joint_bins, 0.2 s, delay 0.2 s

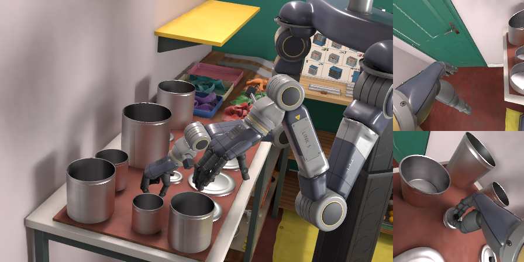R joints 26 2 -33 88 -16 -56 29, 485 -200 40, 0 0 -100, 96 -28 0, 12, tips 16 33 124, 24 60 125, 6 59 126, -10 40 61, -20 39 55. L joints 20 35 -21 121 12 -115 10, 459 202 338, 0 0 -100, -100 0 0, 96, tips 15 12 123, 21 -106 124, 4 -106 125, -13 -107 122, -28 -104 102. Torso joints 729. Base. Camera 896 1106 910, -34 -84 -42, -94 33 9

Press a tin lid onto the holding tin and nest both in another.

130 125 131 141 131 119 123 0 128 128 128 128 128 128 128 128 128 128 129 127 127 128 126 128 128 128 128 128 128 128 255 128 128 128 128 128 128 128 128 128 128 128 128 128 128 128 128 128 128 128
